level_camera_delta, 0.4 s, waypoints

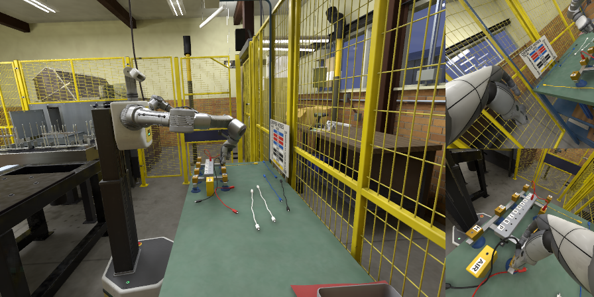R -21 367 1226, -27 93 -24, -20 19 96, 1, tips 18 39 122, 19 63 124, 7 49 68, -12 47 60. L -120 257 1970, 42 88 -24, -76 48 43, 12, tips 16 -30 123, 18 -71 124, 7 -47 80, -11 -44 71. Base. Camera 1369, -1 22 98, 100 4 0

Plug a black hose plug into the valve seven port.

R461490565503468529499t501511496i502491496m500499501r500500500 L500500500500500500499t500499499i500500500m500500500r500500500 B500500500
